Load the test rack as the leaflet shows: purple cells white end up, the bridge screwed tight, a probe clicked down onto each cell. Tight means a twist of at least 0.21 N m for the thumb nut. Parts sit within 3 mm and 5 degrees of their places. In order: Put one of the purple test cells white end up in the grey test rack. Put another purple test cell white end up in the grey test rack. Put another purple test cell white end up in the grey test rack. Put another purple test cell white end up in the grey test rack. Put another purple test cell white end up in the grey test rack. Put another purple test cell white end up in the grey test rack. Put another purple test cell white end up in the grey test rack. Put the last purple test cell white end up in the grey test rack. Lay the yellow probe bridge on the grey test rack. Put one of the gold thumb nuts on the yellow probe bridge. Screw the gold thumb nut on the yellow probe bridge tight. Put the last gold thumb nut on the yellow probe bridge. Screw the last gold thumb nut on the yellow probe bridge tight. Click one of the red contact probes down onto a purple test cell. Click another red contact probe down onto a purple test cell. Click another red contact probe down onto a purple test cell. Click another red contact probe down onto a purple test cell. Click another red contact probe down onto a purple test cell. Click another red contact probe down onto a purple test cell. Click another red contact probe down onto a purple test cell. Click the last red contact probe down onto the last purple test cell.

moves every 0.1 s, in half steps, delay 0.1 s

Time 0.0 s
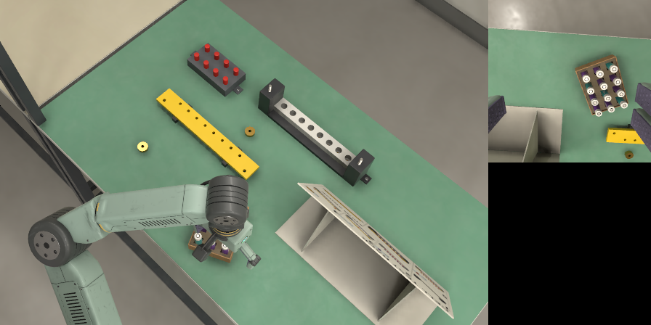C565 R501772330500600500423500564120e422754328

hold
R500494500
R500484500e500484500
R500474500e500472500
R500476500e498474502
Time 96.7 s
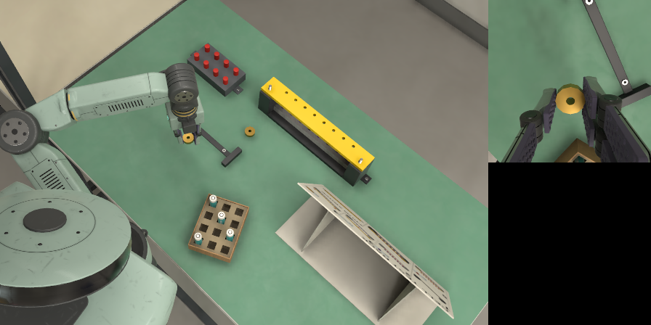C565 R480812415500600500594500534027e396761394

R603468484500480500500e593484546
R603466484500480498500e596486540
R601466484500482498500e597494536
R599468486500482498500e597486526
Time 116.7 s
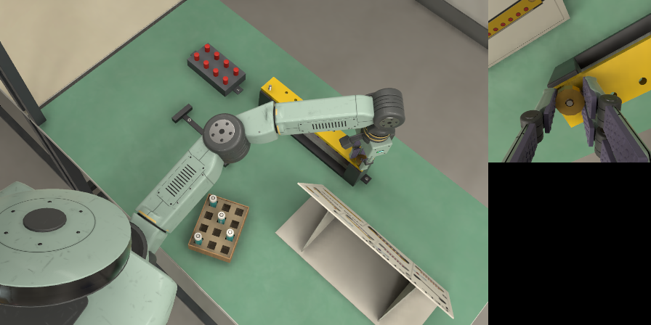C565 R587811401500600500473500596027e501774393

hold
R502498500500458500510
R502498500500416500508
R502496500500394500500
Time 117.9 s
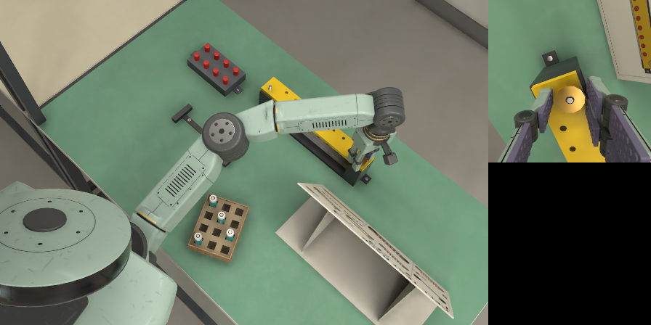C565 R587810401500600500421500439035e500772393

R500500500500386500500
R500498500500386500500
R500500500500388500500
R500500500500390500500
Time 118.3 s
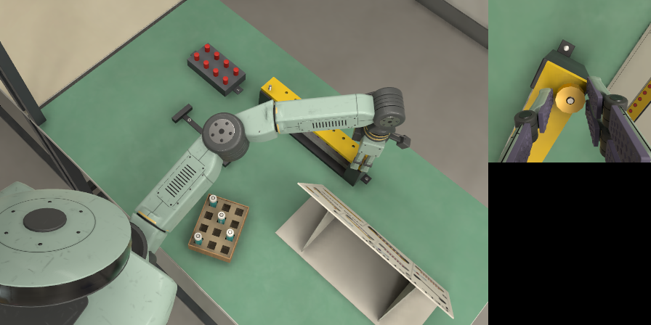C565 R587810401500600500492500400035e500771393

R500500500500386500500
R498500500500386500500
R498500500500388500500
R500500500500388500500
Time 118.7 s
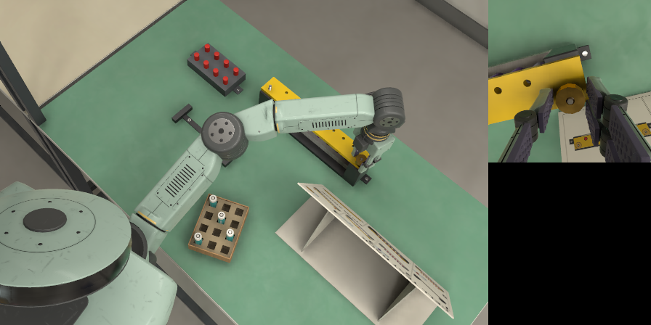C565 R587811401500600500569500427035e499770393

R500500500500388500500
R500500500500386500500
R500500500500388500500
R500500500500388500500
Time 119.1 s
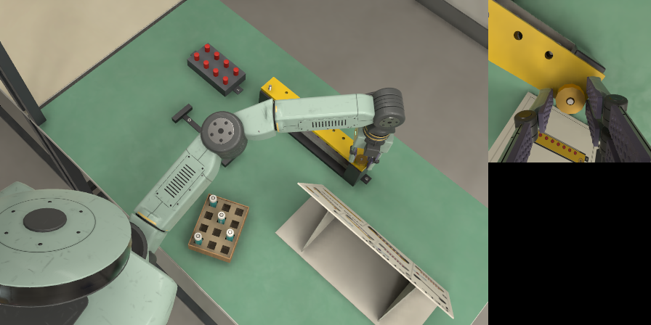C565 R587811401500600500600500503035e499768392

R500500500500390500500
R500500500500390500500
R500498500500388500500
R500500498498392500500
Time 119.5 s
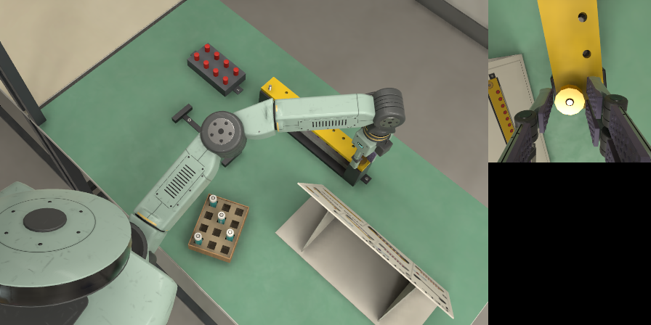C565 R587810401500600500565500576035e499766392

R500500500500404500500
R500500500500440500500
R500500500500480500500
R500500500
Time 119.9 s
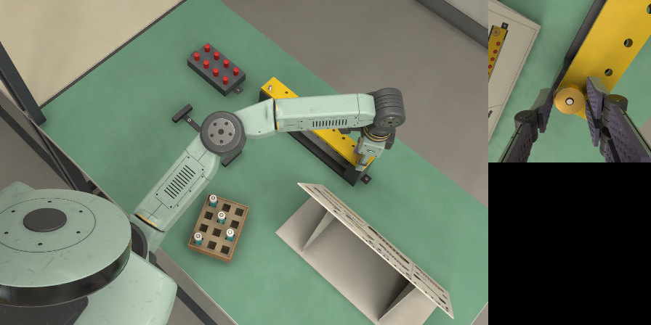C565 R587811401500600500525500597035e499765391

hold
R500500500500504500465
R500500500500528500500
R500500500500556500500
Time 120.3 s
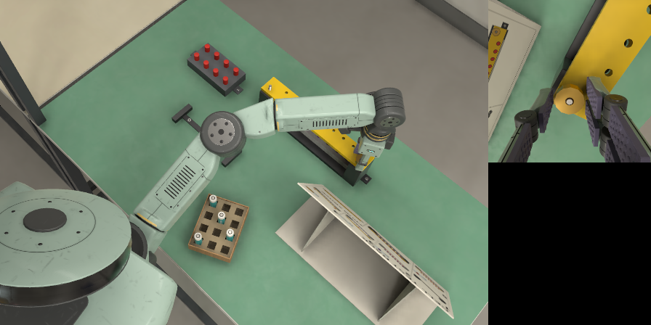C565 R587810401500600500533500594030e499765391

R500500500500582500500
R500500500500602500500
R500500500500610500500
R500500500500614500500
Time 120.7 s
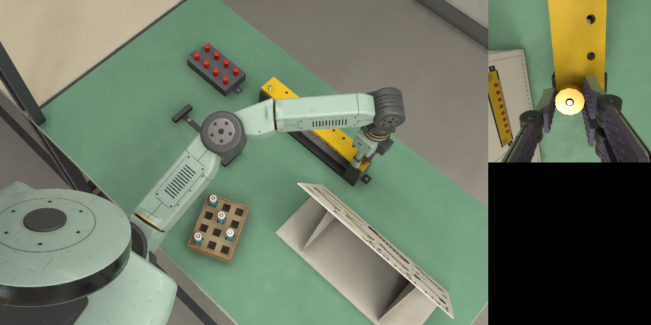C565 R587811401500600500586500551027e499767392

R500500500500612500500
R500500500500612500500
R500500500498612500500
R498500500498614500500
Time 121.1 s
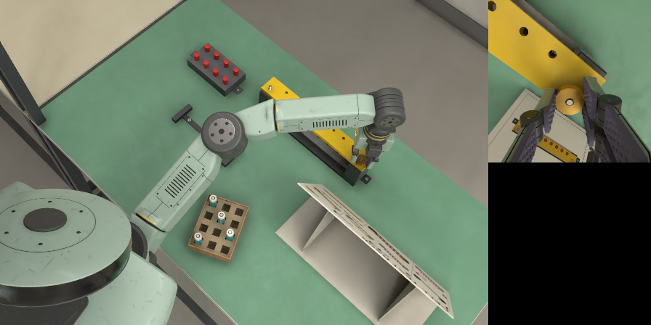C565 R588811401500600500596500471027e500769392

R498500500500614500500
R498500500500614500500
R498500500500612500500
R498500500500610500500
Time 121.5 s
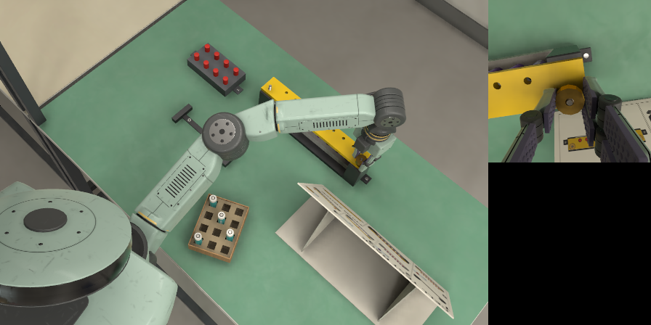C565 R588811401500600500543500409027e500770392

R498500500500612500500
R498500502500612500500
R498500502500614500500
R498500502500612500500
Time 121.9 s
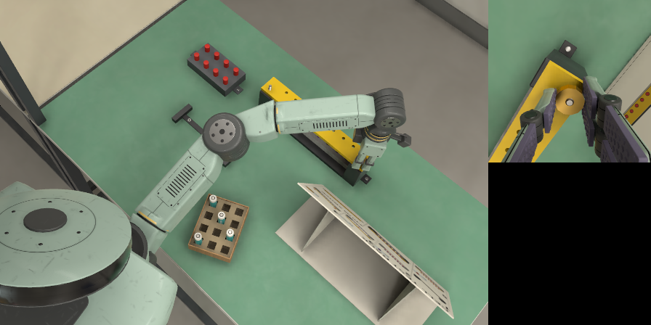C565 R588811401500600500461500408027e500771393

R498500502500612500500
R498500502500610500500
R499500504500612500500
R499500504500610500500
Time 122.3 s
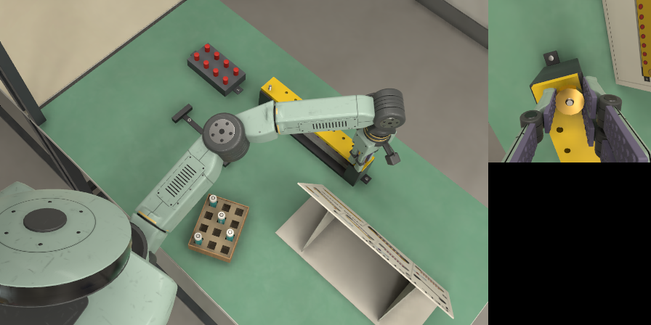C565 R588811400500600500406500467027e500772393

R499500504500612500500
R499500504500612500500
R499500504500612500500
R502500502500610500500
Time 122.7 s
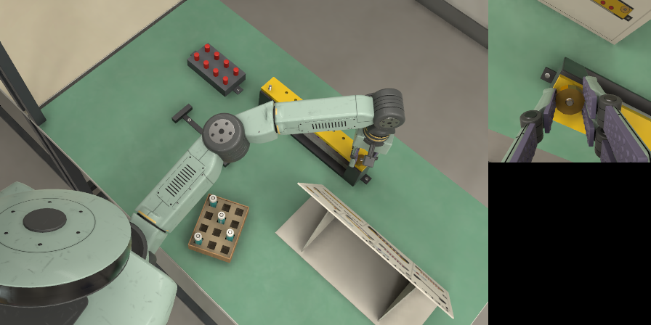C565 R587811400500600500412500548027e500773393

R502500502500592500500
R502500502500572500500
R502500502500540500500
R502500502500514500500
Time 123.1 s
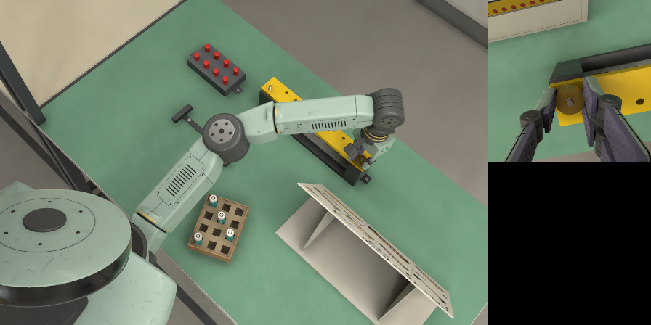C565 R587811401500600500448500586027e500774393

hold
hold
R502500502500462500510
R502500502500424500508
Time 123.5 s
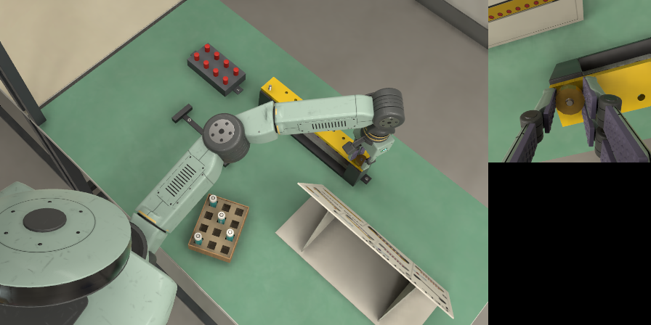C565 R587811400500600500441500581028e500774393

R502500502500404500500
R502502500500394500500
R500500500500390500500
R500500500500386500500
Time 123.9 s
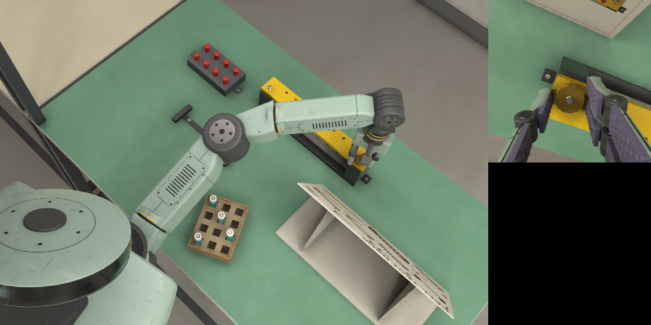C565 R588811401500600500401500517035e500773393

R500500500500388500500
R500500500500388500500
R500500500500390500500
R500500500500386500500e502502500
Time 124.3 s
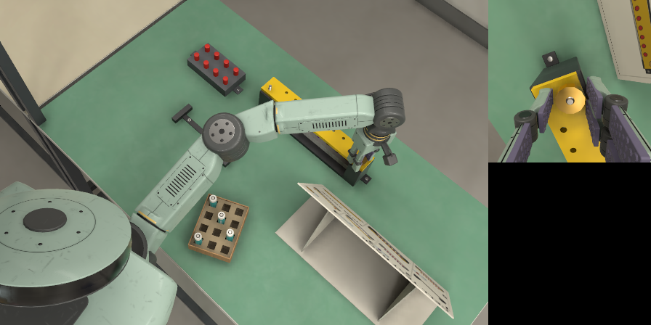C565 R588811401500600500421500438035e500772393

R500500500500388500500
R500500500500390500500
R500498500500390500500
R500500500500390500500
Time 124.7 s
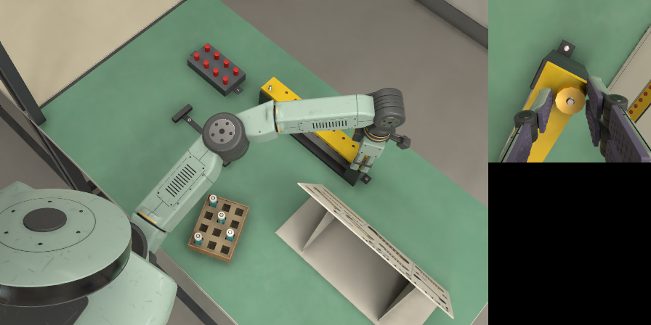C565 R588811401500600500493500400035e500771393

R500502500500388500500
R498500500500388500500
R498498500500388500500
R500500502500388500500
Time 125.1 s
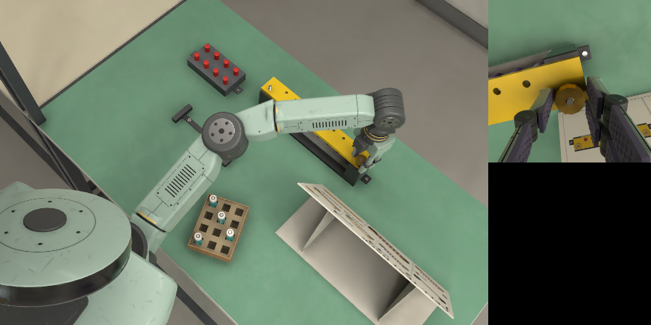C565 R587811401500600500569500428035e500770393

R500500502500388500500
R500500500500390500500
R500500498500388500500
R500500498500386500500
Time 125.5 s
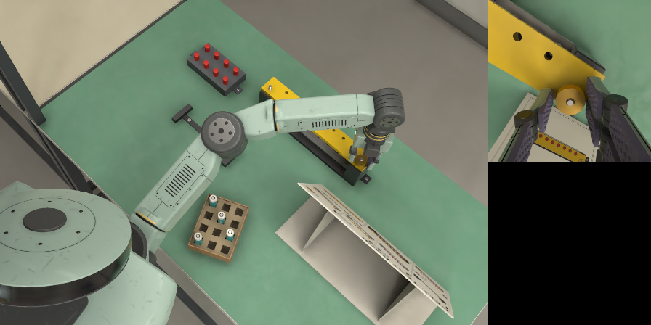C565 R587811401500600500600500502035e499768392

R500500500500388500500
R500500500500388500500
R500498500500400500500
R500500500500416500500
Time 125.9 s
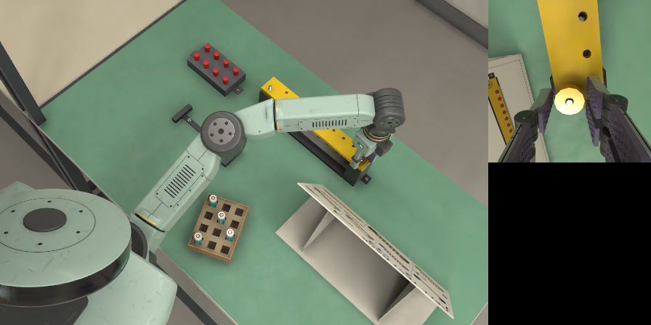C565 R587811401500600500568500573035e499766392

R500500500500448500500
R500500500500482500500
hold
hold
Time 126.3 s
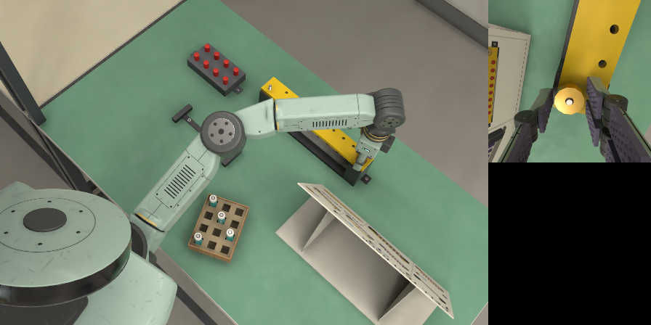C565 R587811401500600500549500587035e499766391

R500500500500528500465
R500500500500560500500
R498500500500586500500
R498500500500600500500
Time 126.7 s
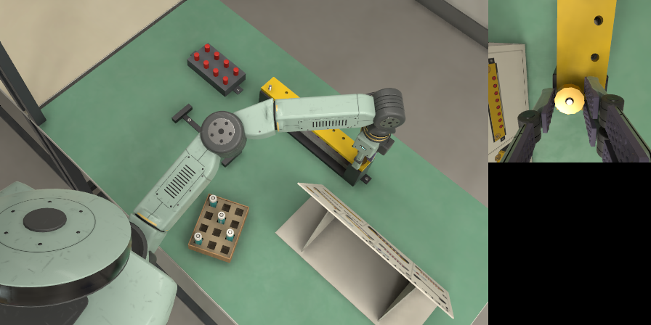C565 R587811401500600500578500562028e499767392

R500500502500610500500
R500500500500614500500
R500500500500612500500
R500500500500612500500
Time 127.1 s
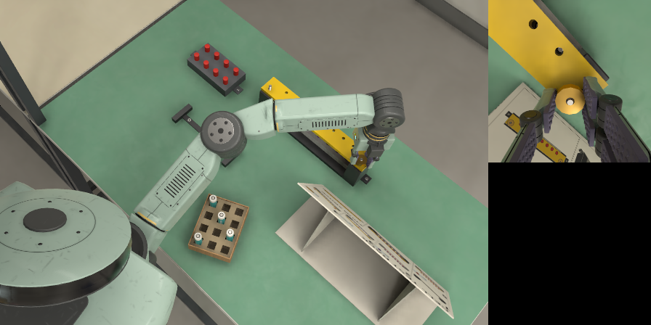C565 R587811401500600500599500485027e499768392

R500500500500612500500
R500500500500610500500
R500500500500614500500
R500500500500614500500
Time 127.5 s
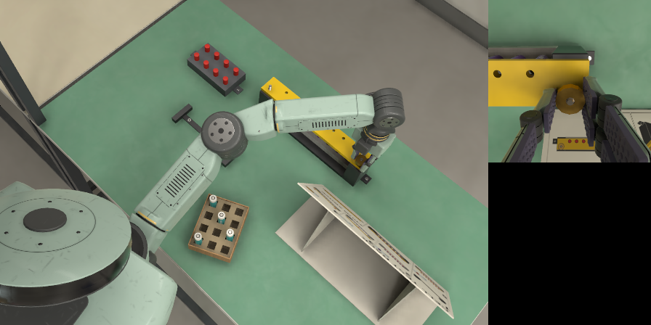C565 R587811401500600500555500416027e500770393

R500500500500610500500
R500500500500614500500
R498500500500612500500
R498500500500612500500
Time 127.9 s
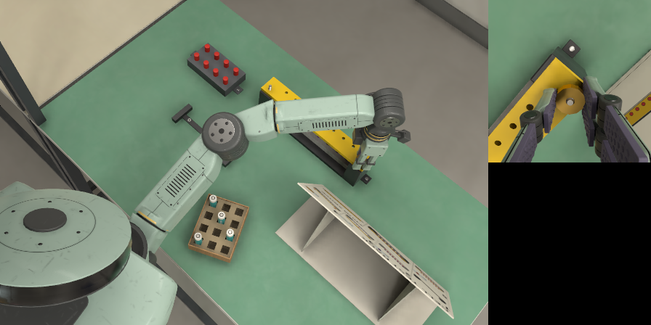C565 R588811401500600500475500403027e500771393

R498500500500612500500
R498500500500610500500
R498500500500612500500
R498500500500610500500
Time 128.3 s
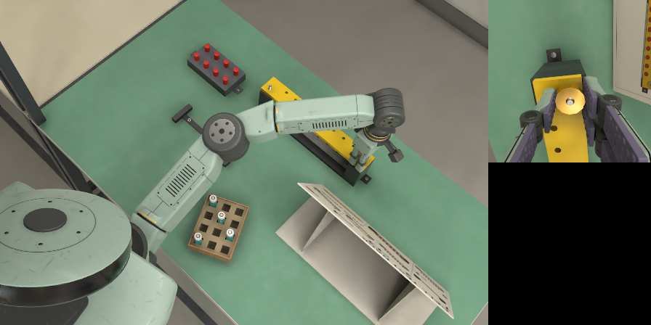C565 R588811401500600500412500453027e500772393

R498500500500596500500
R498500502500572500500
R500500502500540500500
hold
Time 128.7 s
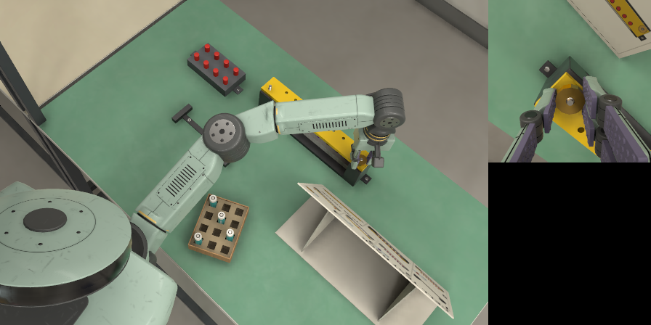C565 R588811401500600500400500505027e500773393

hold
hold
R498500502500542500500
R500500502500576500500
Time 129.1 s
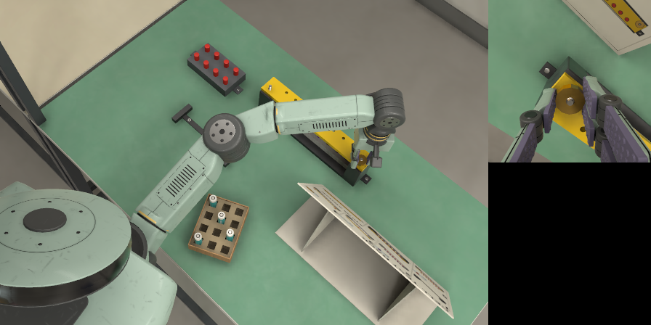C565 R588811401500600500401500517027e500773393

R500500502500558500500
hold
hold
hold
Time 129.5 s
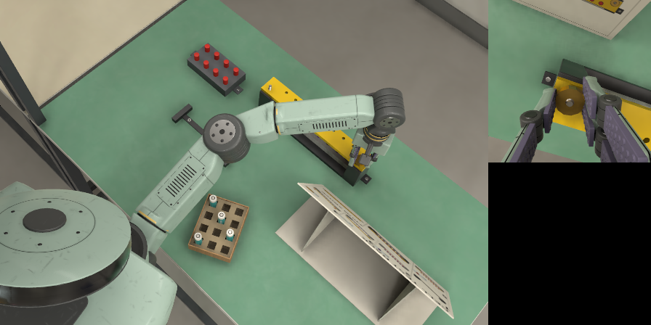C565 R587811400500600499409500540027e501773393

R502500502502542498500
R502500502502576498500
R502500502500560500500
R502500502500526500500
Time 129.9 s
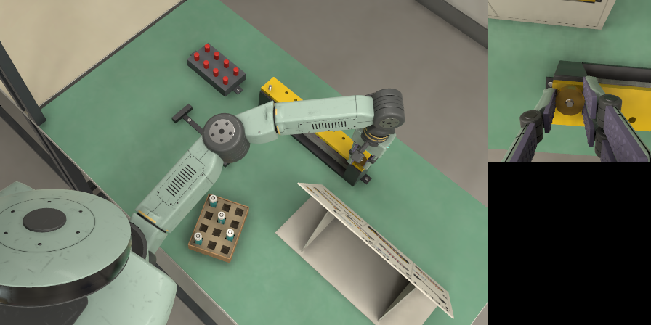C565 R587811400499600499427500568027e501774393

hold
hold
R502500502502506498510
R502500502502504498509
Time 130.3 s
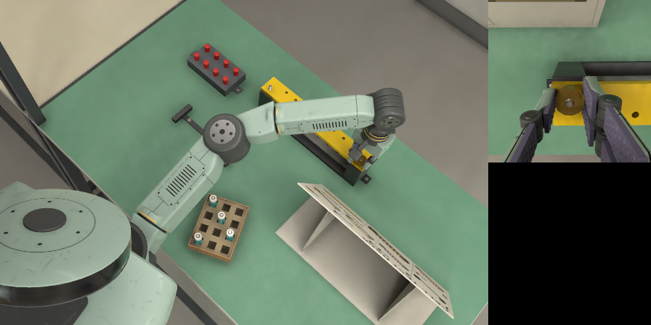C565 R587811400500600500429500570027e501774393

hold
hold
hold
hold
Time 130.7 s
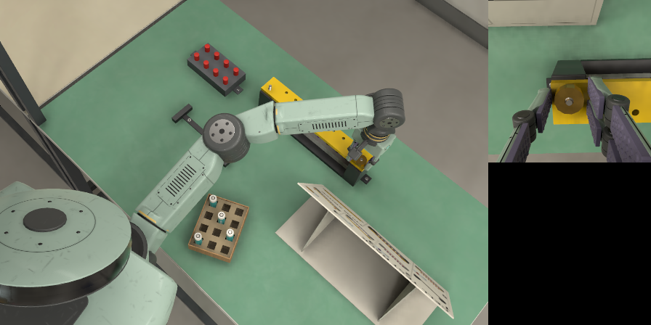C565 R587811401500600500430500571036e500773393

hold
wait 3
R500470500500498500504
R495442503500494500500
R471432514500480500500
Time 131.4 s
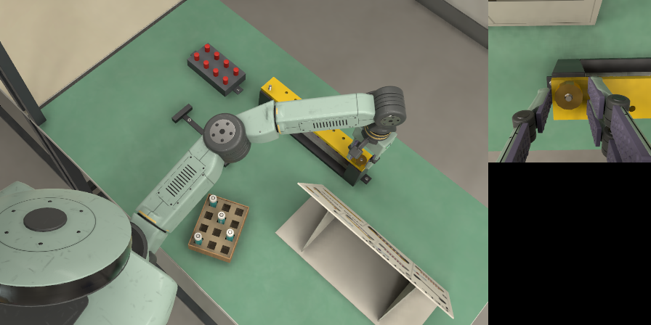C565 R587805401500600500428500570040e501770392

R441448529500464500500
R418478542500458500500
R404506548498456500500
R402524547498456500500
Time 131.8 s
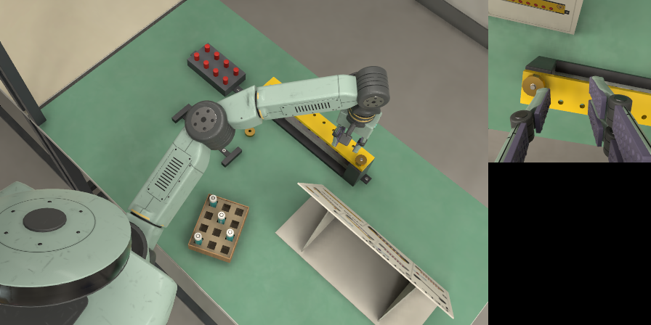C565 R571799408501600501412500547040e486767401

R400528549498454502500e396500548
R402528547498456502500e399496536
R400528549500456502500e400500530
R402530547500456502500
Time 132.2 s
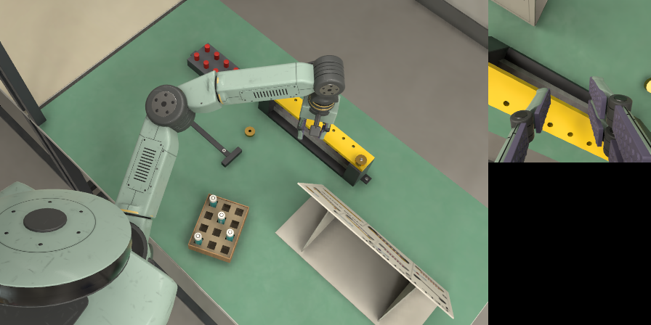C565 R550805419501600501401500515040e463768410

R404528548498456502500
R402528549498456502500
R402530547500456502500
R412542543500458500500
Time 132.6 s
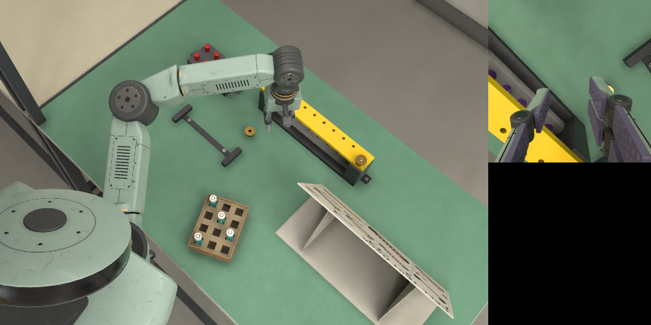C565 R529811428500600500402500482040e442770413

R421556539500458500500
R447562528500464502500
R475558513500474502500
R491538504500486500500
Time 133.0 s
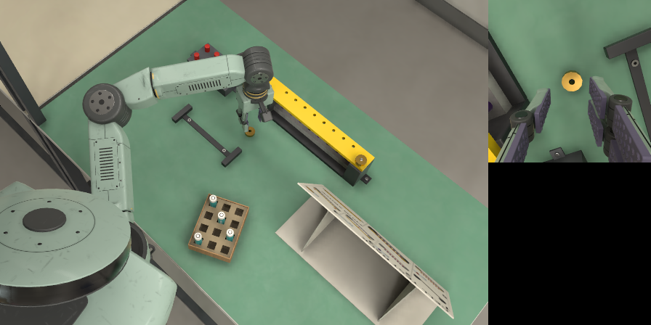C565 R517824434500600500410500457040e430775413

R496514501
hold
hold
hold
hold
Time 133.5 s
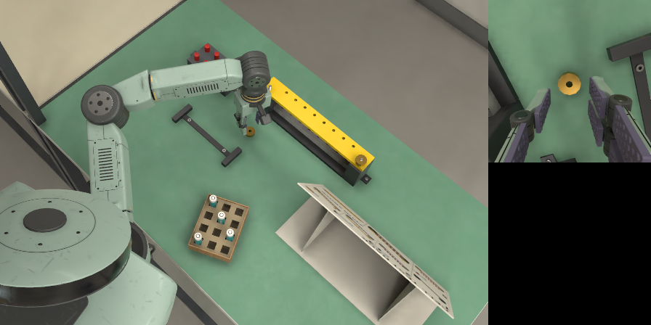C565 R516826434500600500411500455040e429776413

R502524500500490500497
R502548498500480500500
R502554498
R500544500500494500500
